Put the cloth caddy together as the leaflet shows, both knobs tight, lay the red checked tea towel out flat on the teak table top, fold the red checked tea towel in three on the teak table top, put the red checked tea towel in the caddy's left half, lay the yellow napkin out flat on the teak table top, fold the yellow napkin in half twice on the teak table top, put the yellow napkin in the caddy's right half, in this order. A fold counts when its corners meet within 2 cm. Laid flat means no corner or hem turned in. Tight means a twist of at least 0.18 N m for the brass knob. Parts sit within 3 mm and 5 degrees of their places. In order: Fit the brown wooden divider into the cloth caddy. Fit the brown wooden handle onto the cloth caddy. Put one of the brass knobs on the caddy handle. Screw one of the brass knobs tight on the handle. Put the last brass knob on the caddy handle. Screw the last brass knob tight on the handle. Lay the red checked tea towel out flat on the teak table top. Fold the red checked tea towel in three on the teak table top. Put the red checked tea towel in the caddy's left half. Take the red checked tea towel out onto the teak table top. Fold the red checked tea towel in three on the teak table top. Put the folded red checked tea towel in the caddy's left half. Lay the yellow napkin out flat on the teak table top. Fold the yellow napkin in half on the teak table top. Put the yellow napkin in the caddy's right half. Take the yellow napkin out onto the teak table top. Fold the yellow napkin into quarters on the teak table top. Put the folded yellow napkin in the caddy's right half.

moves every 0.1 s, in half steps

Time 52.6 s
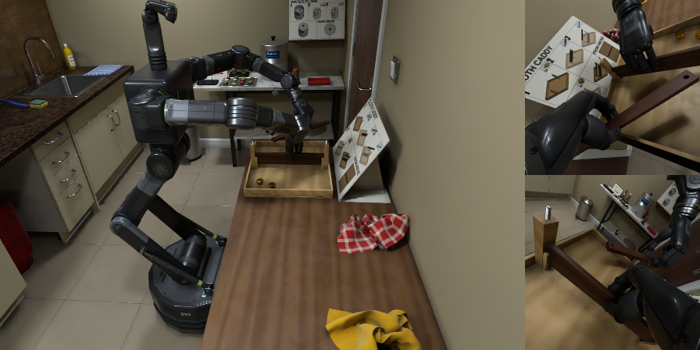C533 R520688588496600503497496600004t516535624i523554625m505554625r488551621l474550608e476606513 L537676632499600502442498581018t515467623i524434625m506433626r490457556l478458551e465609700

R497508496
R497508496
R497508496
R498508499
R498508499
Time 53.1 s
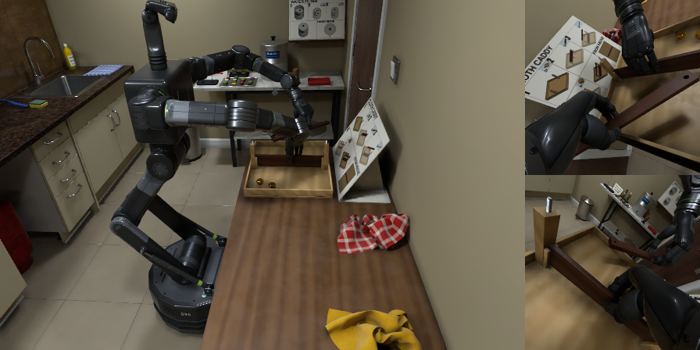C533 R520691588496600503496496600004t516535624i523554625m505554625r488551621l474550608e476608513 L537676633499600502442498581018t515467623i524434625m506433626r490457556l478458551e465609700

R498510499
R496508498
R496504498
R498502499
R499502497
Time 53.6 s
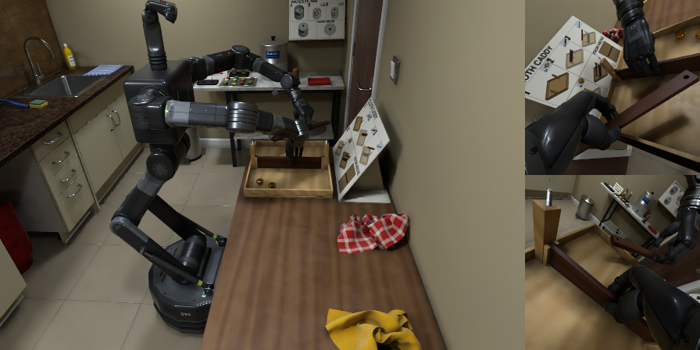C533 R520693588496600503496496600005t516535624i523554626m505554625r488551621l474550608e476609514 L537676632499600502442498581018t515467623i524434625m506433626r490457556l478458551e465609700

R499502497
R499502497
R499504497
hold
R498498499 Lt504475489m500513494
R499498497
